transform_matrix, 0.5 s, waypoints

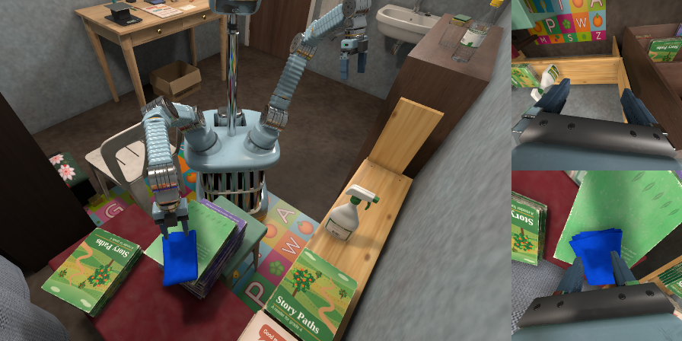R 667 -224 717, 17 2 -99, -9 100 0, 50. L 206 452 1010, 29 17 -94, -50 87 0, 94. Camera 1108 -86 1476, -66 14 -73, 14 99 7
right matrix: -0.981 -0.089 0.169 0.667 -0.088 0.996 0.016 -0.224 -0.170 0.001 -0.985 0.717; gripper: 0.050
left matrix: -0.815 -0.499 0.294 0.206 -0.469 0.866 0.171 0.452 -0.340 0.001 -0.940 1.010; gripper: 0.094

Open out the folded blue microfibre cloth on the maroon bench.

right matrix: -0.981 -0.098 0.170 0.674 -0.097 0.995 0.016 -0.219 -0.171 -0.001 -0.985 0.674
left matrix: -0.815 -0.499 0.294 0.206 -0.469 0.867 0.171 0.452 -0.340 0.002 -0.940 1.010
